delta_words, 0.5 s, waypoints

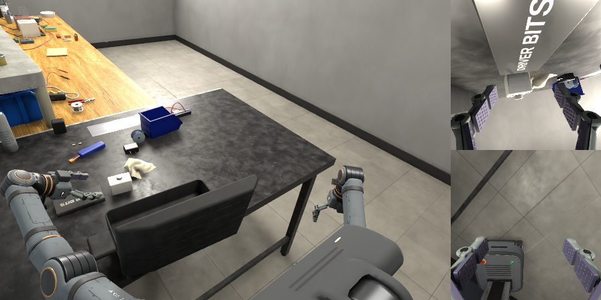R 457 801 687, 0 100 0, 99 0 -12, 106. L -402 704 705, 51 58 64, -69 -17 70, 86. Camera 1542, 5 59 81, 100 -8 0

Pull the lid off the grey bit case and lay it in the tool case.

R right 0 tipaway 0 open 1 L right 9 down 28 away 7 tipnear 1 cw 1 tipleft 2
